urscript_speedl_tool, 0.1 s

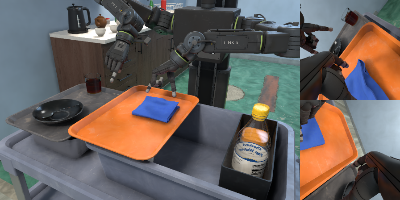R -122 287 798, -31 95 4, -14 0 -99, 60, tips 12 -10 103, 12 89 104, 5 36 62, -8 33 56, -18 33 50. L 36 333 754, -11 96 -27, 94 1 -34, 60, tips 13 11 103, 13 -88 104, 5 -37 62, -8 -34 56, -18 -32 50. Camera 1291, 0 43 90, 100 0 0

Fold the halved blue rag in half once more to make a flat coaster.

speedl(in_tool([0.000, 0.000, 0.000, 0.00, 0.00, 0.00]), a=5) # right
rq_move(66) # right
set_thumb([0.000, 0.000, 0.000]) # right
set_index([0.000, 0.000, 0.000]) # right
set_middle([0.000, 0.000, 0.000]) # right
set_ring([0.000, 0.000, 0.000]) # right
set_little([0.000, 0.000, 0.000]) # right
speedl(in_tool([-0.010, 0.001, 0.004, 0.00, 0.00, 0.00]), a=5) # left
rq_move(67) # left
set_thumb([0.000, 0.000, 0.000]) # left
set_index([0.000, 0.000, 0.000]) # left
set_middle([0.000, 0.000, 0.000]) # left
set_ring([0.000, 0.000, 0.000]) # left
set_little([0.000, 0.000, 0.000]) # left
